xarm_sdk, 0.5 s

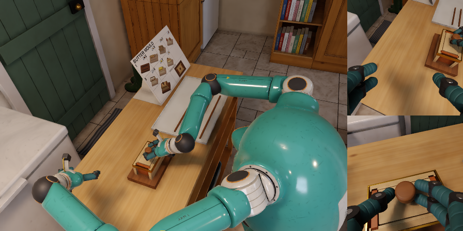R 498 125 940, 78 5 -63, 1 -100 -6, 27, tips 0 -22 145, 12 22 146, -12 21 146. L 568 390 1057, 36 -61 -70, -87 -50 0, 81, tips 0 49 145, 12 -49 147, -12 -49 147. Base. Camera -61 648 1855, 44 -57 -69, -83 -56 -7
right.set_servo_cartesian([497.7, 125.1, 939.7, -174.2, -50.8, -4.0])
right.set_gripper_position(179)
right.move_thumb(0.0, -22.5, 144.8)
right.move_index(11.5, 21.7, 146.4)
right.move_middle(-11.5, 20.7, 146.4)
left.set_servo_cartesian([567.9, 390.4, 1057.2, -179.7, -45.2, -60.2])
left.set_gripper_position(544)
left.move_thumb(0.0, 49.3, 145.3)
left.move_index(11.5, -48.5, 146.8)
left.move_middle(-11.5, -48.6, 146.8)
base.move(0.0, 0.0, 0.0)

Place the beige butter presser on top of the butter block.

right.set_servo_cartesian([488.0, 62.7, 1000.7, -174.2, -50.9, -4.1])
right.set_gripper_position(315)
right.move_thumb(0.0, -32.5, 144.8)
right.move_index(11.5, 31.9, 146.4)
right.move_middle(-11.5, 31.5, 146.3)
left.set_servo_cartesian([567.8, 390.3, 1057.7, -179.7, -45.2, -60.2])
left.set_gripper_position(547)
left.move_thumb(0.0, 49.4, 145.3)
left.move_index(11.5, -48.9, 146.8)
left.move_middle(-11.5, -47.9, 146.9)
base.move(0.0, 0.1, 0.0)
